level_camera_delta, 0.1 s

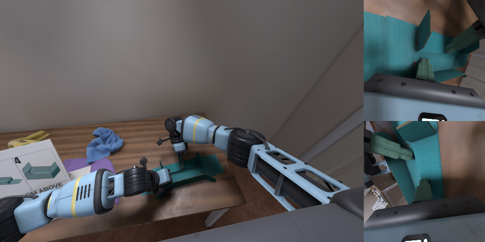R -2 561 287, 16 79 -60, -21 62 76, 0. L -58 570 227, 42 83 37, 85 -50 16, 0. Base. Camera 587, 0 68 74, 100 0 0

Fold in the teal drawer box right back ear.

R496486523504519500501 L501512499499500501500 B500500500
